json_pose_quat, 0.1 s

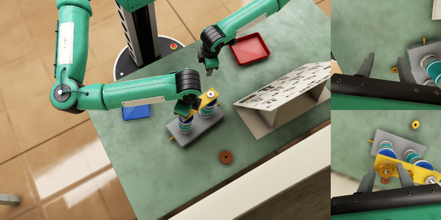R 595 -137 248, 0 0 -100, -57 82 0, 48. L 444 67 142, 0 0 -100, 93 -36 0, 50. Base. Camera 875 -342 1155, -33 15 -93, 51 86 -5
{"right": {"position": [0.595, -0.137, 0.248], "rotation": [0.000, -0.300, 0.954, -0.002], "gripper": 0.048}, "left": {"position": [0.444, 0.067, 0.142], "rotation": [0.000, -0.825, -0.565, 0.000], "gripper": 0.050}, "base": [0.000, 0.000, 0.000]}

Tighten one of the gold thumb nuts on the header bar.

{"right": {"rotation": [0.001, -0.431, 0.902, -0.002]}}
